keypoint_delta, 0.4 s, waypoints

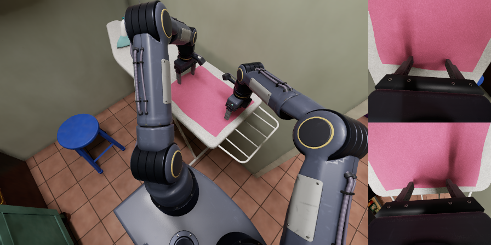R 220 627 426, 0 100 0, 72 0 70, 84. L 10 632 641, 1 100 0, -72 0 -69, 84. Camera 1536, 0 86 51, 100 0 0

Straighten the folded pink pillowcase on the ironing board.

R494522501499501501501500500 L499518503497500501497500501
